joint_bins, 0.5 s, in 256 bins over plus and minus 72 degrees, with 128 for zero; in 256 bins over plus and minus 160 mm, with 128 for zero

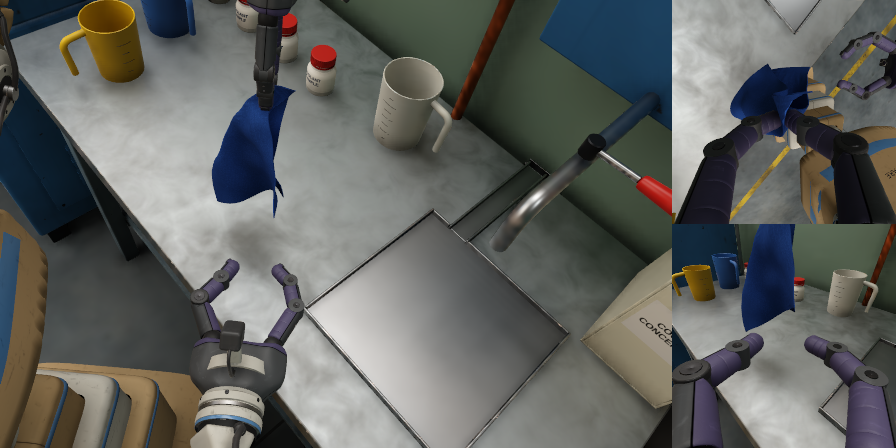R joints 64 13 -65 102 -34 -2 156, 356 162 963, 0 98 -18, 100 0 0, 36, tips 0 -26 146, 0 26 147. L joints -5 145 19 98 -51 71 -126, 349 330 1076, 0 -37 -93, 0 -93 37, 0, tips 0 8 146, 0 -9 147. Torso joints 378. Camera 402 -98 1490, 7 54 -84, 99 5 12

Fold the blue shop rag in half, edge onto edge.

128 128 128 128 128 128 128 72 128 128 128 128 128 128 128 128 128 128 128 128 128 0 128 128 128 128 128 128 128
